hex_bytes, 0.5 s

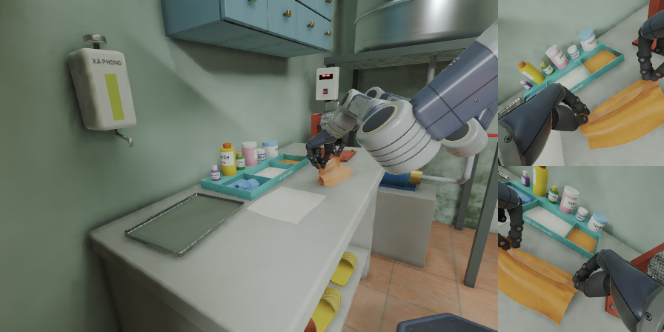R 333 243 922, -11 98 -13, -81 -1 58, 0, tips 15 41 125, 24 47 125, 6 52 126, -10 43 56, -22 42 51. L 234 245 791, 10 99 14, 77 1 -64, 0, tips 14 -40 125, 24 -50 126, 6 -52 126, -10 -43 56, -22 -42 51. Base. Camera 312, -2 29 96, 100 5 0

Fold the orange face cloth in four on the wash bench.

7949B39DE835810810FFF8098387E97F67D87F37FB7DB7EA80080080080080080079462E9E17C180F7F8FFF80B7B97DB7F78247EE7FE8177F4800800800800800800800800800
